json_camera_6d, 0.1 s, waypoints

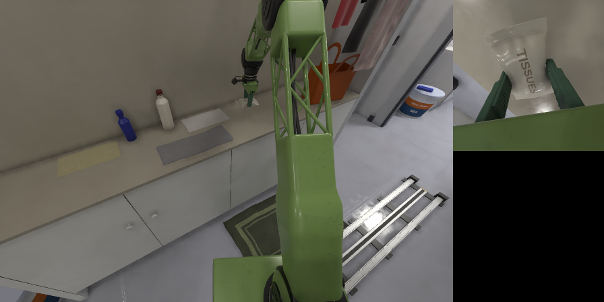R 120 -274 1040, 0 70 72, -25 -70 67, 55. Base. Camera 647, 0 -70 -72
{"arm": {"position": [0.120, -0.274, 1.040], "rotation": [-0.968, 0.179, -0.175, -0.250, -0.696, 0.673], "gripper": 0.055}, "base": [0.000, 0.000, 0.000]}

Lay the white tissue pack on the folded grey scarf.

{"arm": {"position": [0.054, -0.231, 0.998], "rotation": [-0.961, 0.196, -0.196, -0.277, -0.686, 0.673], "gripper": 0.054}, "base": [0.000, 0.000, 0.000]}
